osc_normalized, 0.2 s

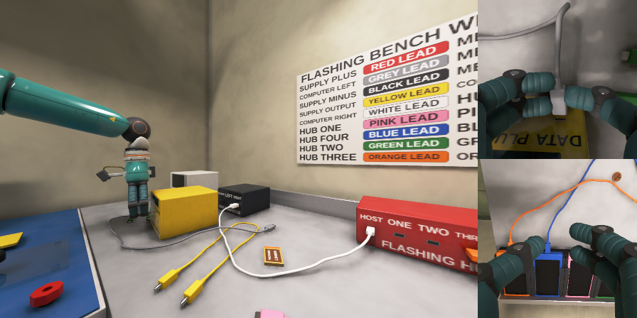R 333 -440 231, 0 0 -100, 26 96 0, 22, tips 0 -20 146, 12 19 147, -12 19 146. L 477 438 34, -2 -9 -100, 60 80 -9, 7, tips 0 14 129, 12 -10 130, -12 -11 130. Base. Head 22 0. Camera 182 34 188, 93 37 0, 37 -93 0

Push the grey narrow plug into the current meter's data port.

[0.000, 0.000, 0.000, 0.000, 0.000, 0.000, 0.66, 0.000, 0.000, 0.000, 0.000, 0.000, 0.000, 0.000, 0.000, 0.000, 0.002, -0.005, -0.001, 0.000, 0.000, 0.000, 1.00, 0.000, 0.000, 0.000, 0.000, 0.000, 0.000, 0.000, 0.000, 0.000, 0.000, 0.000, 0.000, 0.000, 0.000]
